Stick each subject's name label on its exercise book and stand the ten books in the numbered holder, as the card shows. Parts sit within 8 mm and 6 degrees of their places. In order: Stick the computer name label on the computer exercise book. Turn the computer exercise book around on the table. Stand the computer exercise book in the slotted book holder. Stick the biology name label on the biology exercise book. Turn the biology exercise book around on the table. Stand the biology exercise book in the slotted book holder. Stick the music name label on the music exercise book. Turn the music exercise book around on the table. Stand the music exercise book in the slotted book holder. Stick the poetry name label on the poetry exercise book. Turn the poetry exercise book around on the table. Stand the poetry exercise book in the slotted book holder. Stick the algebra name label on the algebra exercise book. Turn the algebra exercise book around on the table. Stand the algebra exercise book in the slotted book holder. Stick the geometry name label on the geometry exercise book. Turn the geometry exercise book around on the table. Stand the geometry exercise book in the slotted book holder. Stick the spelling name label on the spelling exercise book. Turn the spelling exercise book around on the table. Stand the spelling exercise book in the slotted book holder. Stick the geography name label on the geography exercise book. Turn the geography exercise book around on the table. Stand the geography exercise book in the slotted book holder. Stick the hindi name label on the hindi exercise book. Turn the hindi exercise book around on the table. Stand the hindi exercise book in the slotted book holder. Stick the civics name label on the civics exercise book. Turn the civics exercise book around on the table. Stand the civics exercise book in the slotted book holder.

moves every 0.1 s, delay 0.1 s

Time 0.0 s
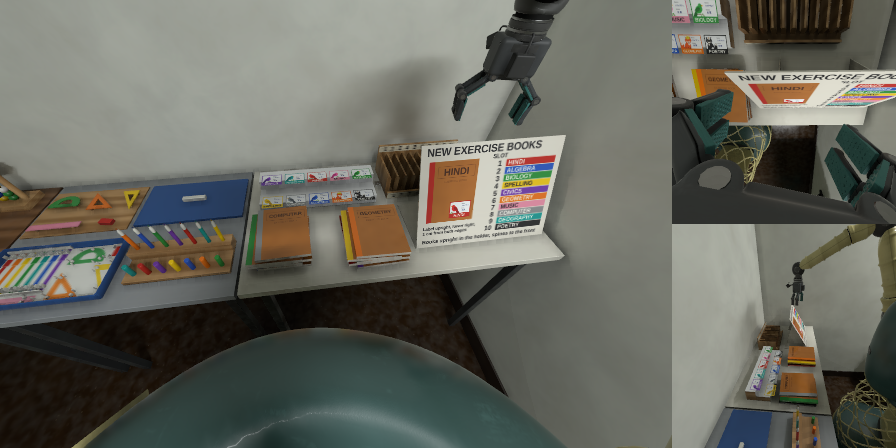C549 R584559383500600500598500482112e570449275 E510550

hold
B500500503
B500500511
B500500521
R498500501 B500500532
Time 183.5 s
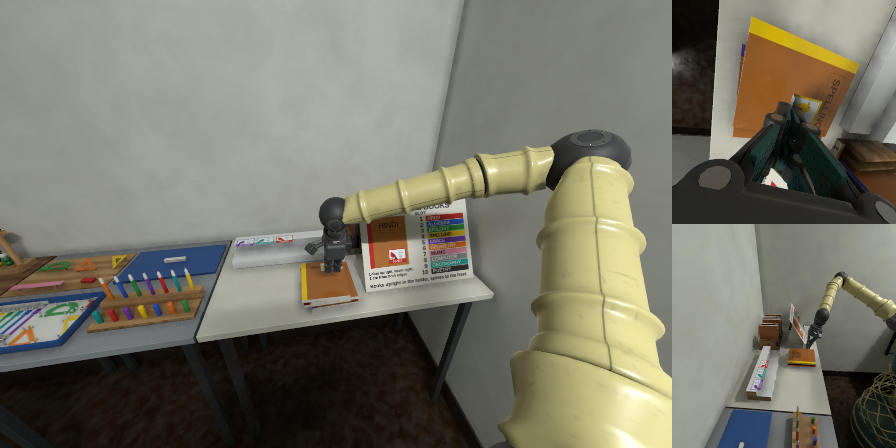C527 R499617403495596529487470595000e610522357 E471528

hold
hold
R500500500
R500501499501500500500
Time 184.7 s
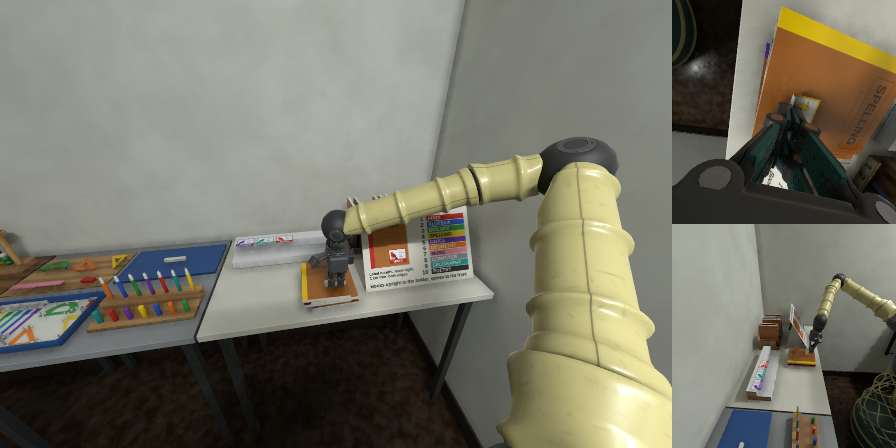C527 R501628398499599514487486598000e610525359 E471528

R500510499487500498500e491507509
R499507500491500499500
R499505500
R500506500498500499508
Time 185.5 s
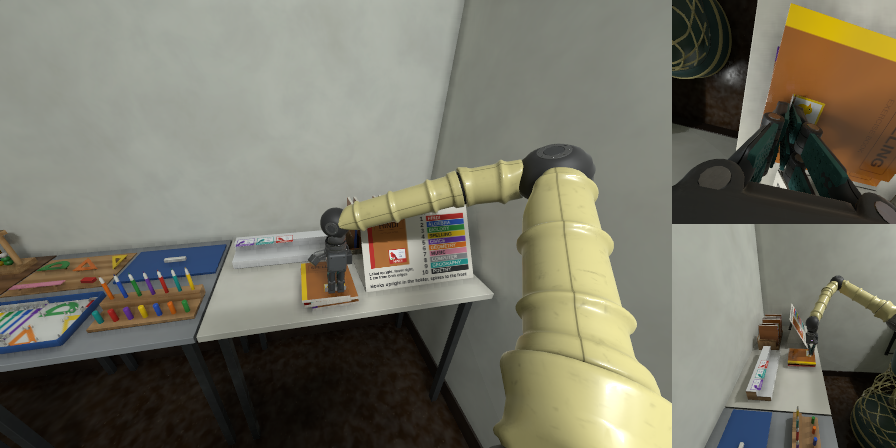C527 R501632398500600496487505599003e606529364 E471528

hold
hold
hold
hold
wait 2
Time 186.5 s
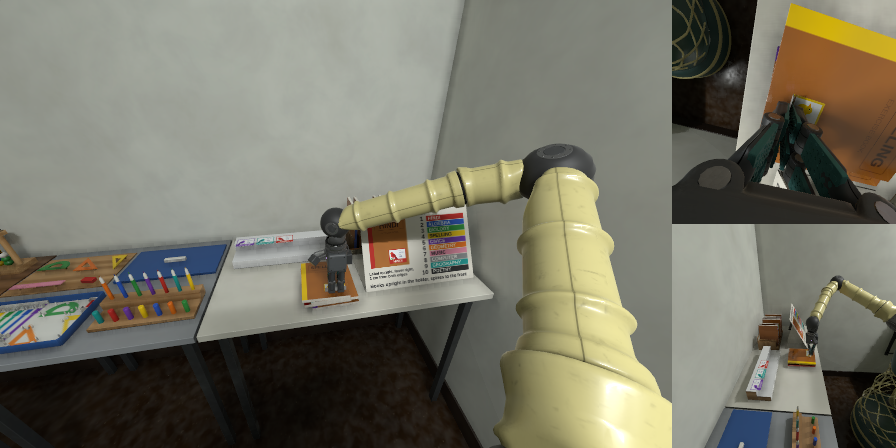C527 R501631398500600496487504599003e606529364 E471528

hold
hold
hold
hold
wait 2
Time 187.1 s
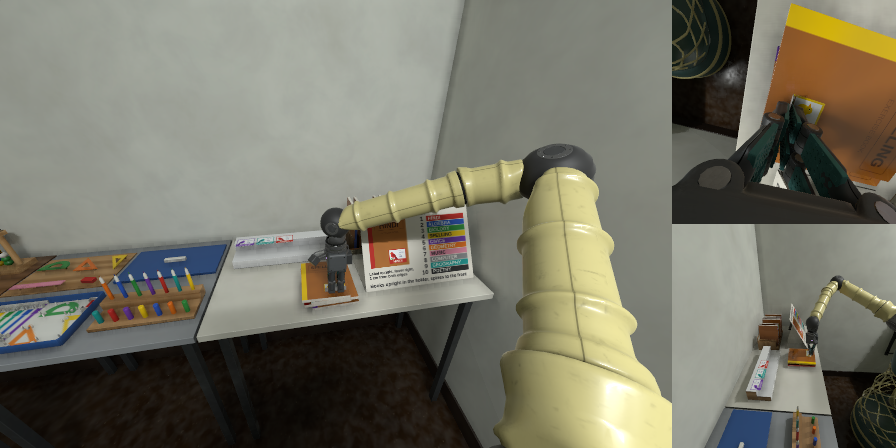C527 R501631398500600496487504599003e606529364 E471528

hold
hold
hold
hold
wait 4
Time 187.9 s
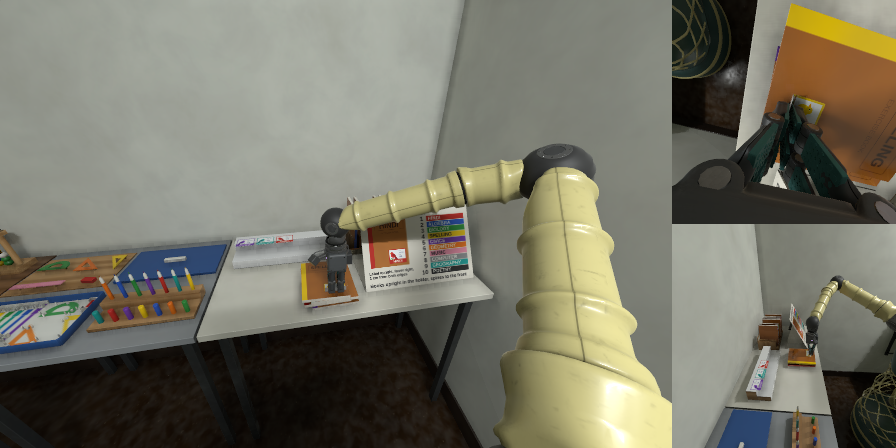C527 R501631398500600496487504599003e606529364 E471528

hold
hold
hold
hold
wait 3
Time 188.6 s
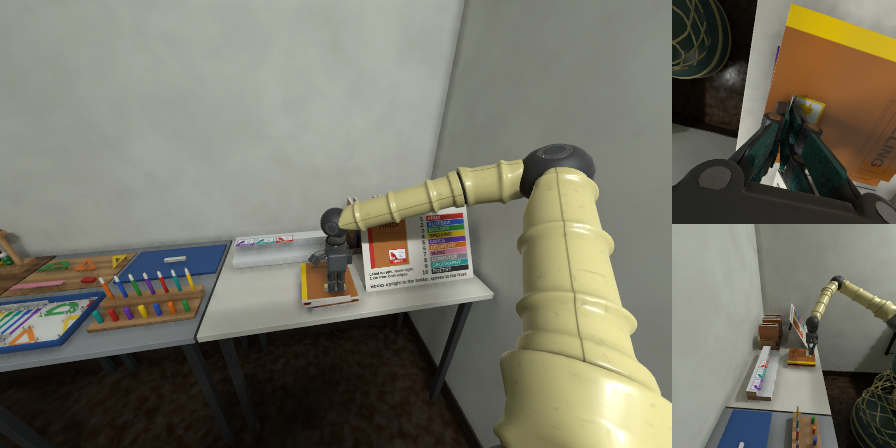C527 R501631398500600496487504599003e606529364 E471528

hold
hold
hold
hold
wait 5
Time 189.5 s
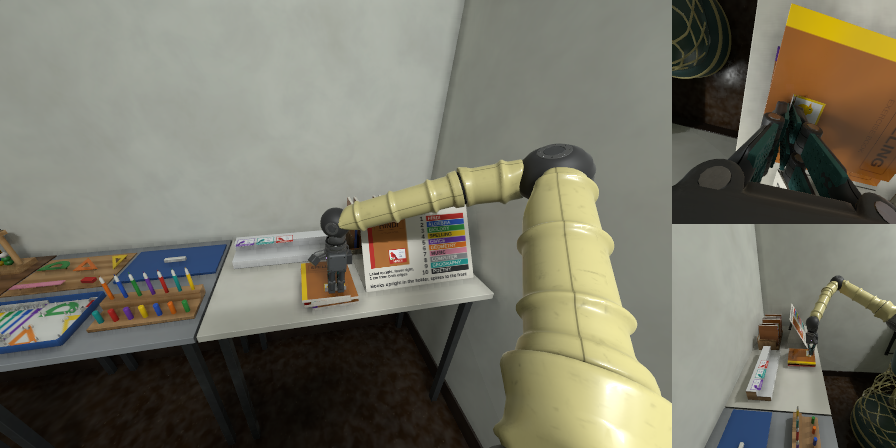C527 R501631398500600496487504599003e606529364 E471528

hold
hold
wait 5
R500500500
R500494500500500500540
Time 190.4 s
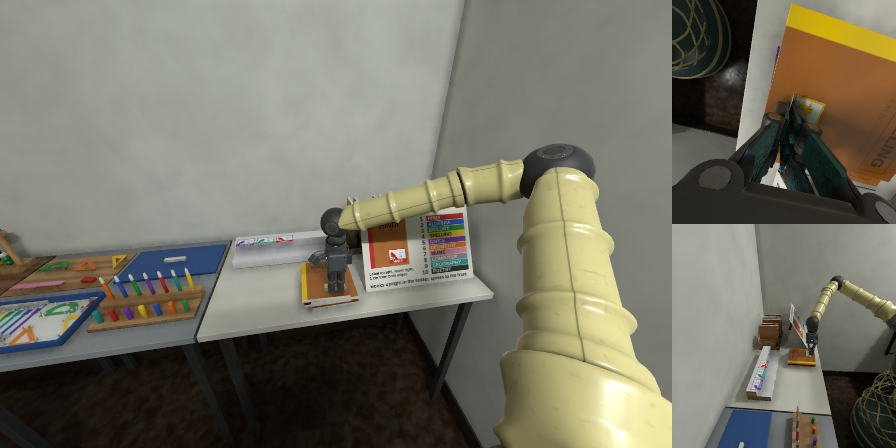C527 R501631398500600496487504599003e606529364 E471528

R499487502503500500540
R498483504505500500540
R496488509503500500540
R495495516501500500540e494500504
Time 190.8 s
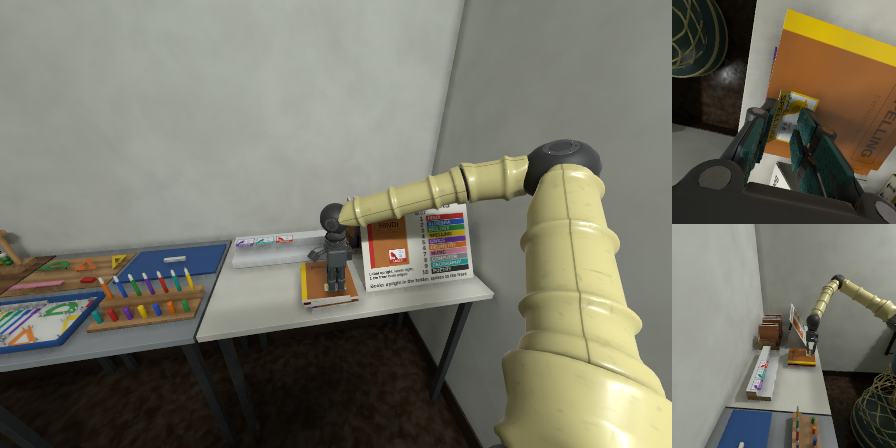C527 R501627399500600499487501599040e606526362 E471528

R495504520500500500540e492504507
R496509520500500500540e490506508
R497513516500500500521e491506507
R498516512
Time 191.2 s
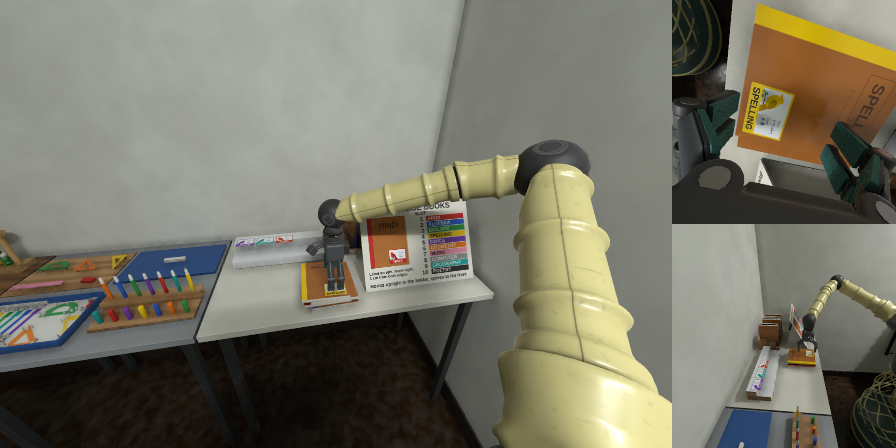C527 R499628407500600499487501599107e603527364 E471528

R500518506
R500516502
R500511500
R500507499501499500500
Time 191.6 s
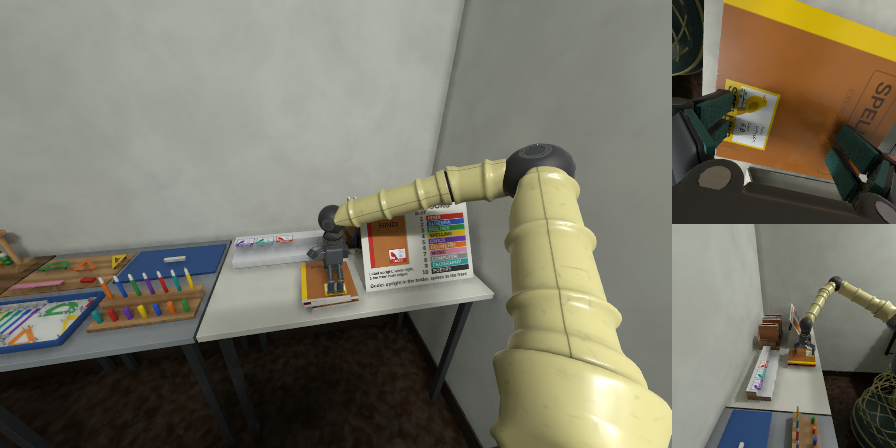C527 R499635410500600499487501599112e600529367 E471528

R499505497501494500500
R499505496500488500500
R499505495500480500500e504506501
R499505494500474500500e504509502
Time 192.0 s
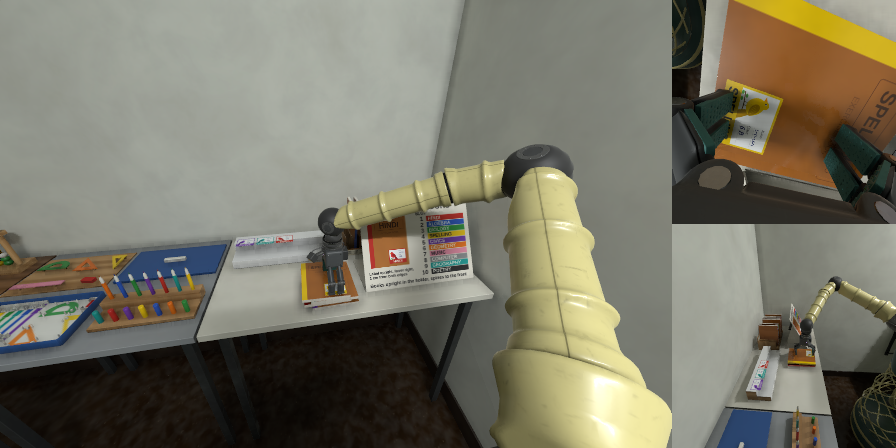C527 R498636410500600500479500598112e600530367 E471528

R497505494500469500500e502508502
R496505495500467499500e500507503
R496505496500466499500
R495505496499465500500
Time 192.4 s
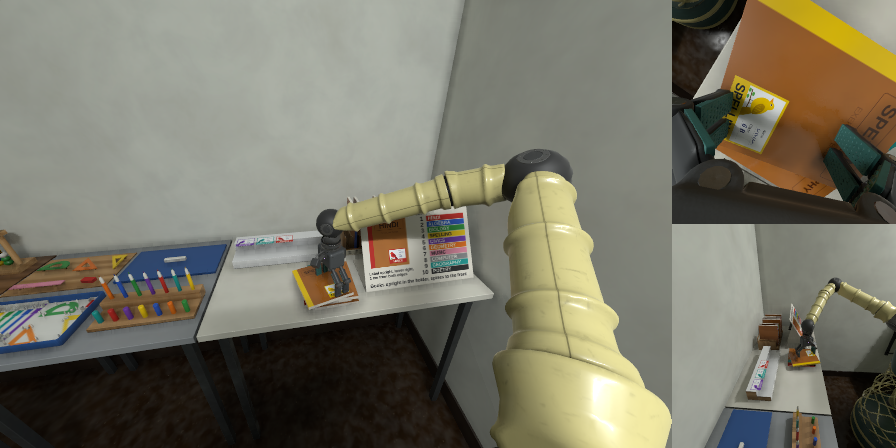C527 R497636408500600501440500580112e601532368 E471528

R494505497499465500500
R493505498500465500500e496506504
R492505499500465500500e496508505
R492505499500465500500e495508505
